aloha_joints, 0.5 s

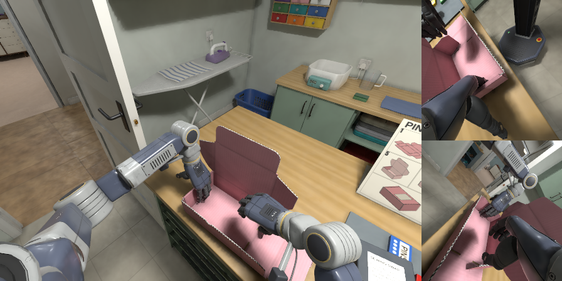R joints 6 5 -23 122 24 -80 -41, 410 -27 959, 32 7 -94, 47 86 22, 41, tips 15 18 124, 21 75 125, 4 75 125, -12 75 122, -28 77 109. L joints 32 60 -68 69 64 -96 -85, 520 202 893, 19 40 -90, 38 81 44, 96, tips 15 12 123, 21 -106 124, 4 -106 126, -12 -107 121, -26 -95 106. Torso joints 617. Base. Head 14 40. Camera 112 20 1488, 74 19 -65, 24 -97 0
[0.563, 1.040, -1.183, 1.210, 1.123, -1.684, -1.489, 1.00, 0.015, 0.012, 0.123, 0.021, -0.106, 0.124, 0.004, -0.106, 0.126, -0.012, -0.107, 0.121, -0.026, -0.095, 0.106, 0.106, 0.090, -0.406, 2.133, 0.426, -1.392, -0.708, 0.43, 0.015, 0.018, 0.124, 0.021, 0.075, 0.125, 0.004, 0.075, 0.125, -0.012, 0.075, 0.122, -0.028, 0.077, 0.109, 0.617, 0.000, 0.000, 0.000, 0.244, 0.702]

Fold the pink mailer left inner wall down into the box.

[0.558, 1.034, -1.202, 1.200, 1.093, -1.670, -1.478, 1.00, 0.015, 0.012, 0.124, 0.021, -0.105, 0.124, 0.001, -0.114, 0.125, -0.012, -0.107, 0.121, -0.026, -0.093, 0.107, -0.031, -0.058, -0.534, 2.176, 0.039, -1.054, -0.224, 0.43, 0.015, 0.019, 0.124, 0.021, 0.075, 0.125, 0.004, 0.075, 0.125, -0.012, 0.076, 0.122, -0.028, 0.078, 0.109, 0.617, 0.000, 0.000, 0.000, 0.244, 0.702]
